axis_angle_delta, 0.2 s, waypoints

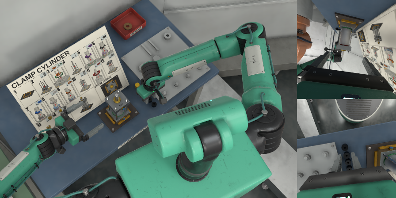R 475 -128 25, -1 0 -100, -21 98 0, 31. L 464 134 138, 26 -94 -21, 96 26 0, 110. Base. Camera -90 230 1436, 36 -22 -91, -46 -89 4

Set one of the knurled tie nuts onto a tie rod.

right position: 0.0 0.0 -0.5
left position: 0.0 0.0 0.0
base: 0.0 0.0 0.0
